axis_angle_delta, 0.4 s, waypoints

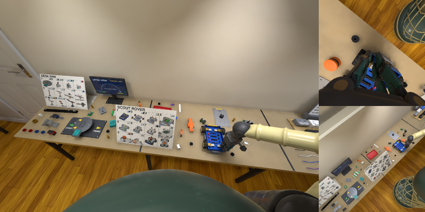R 414 -517 852, 1 0 -100, -4 100 0, 14. Base. Camera 129 -16 1672, 66 -12 -74, -18 -98 0

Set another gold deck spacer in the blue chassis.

position: 4.1 -2.1 4.7; rotation: -0.03 0.37 0.93 6.2; gripper: 4.6
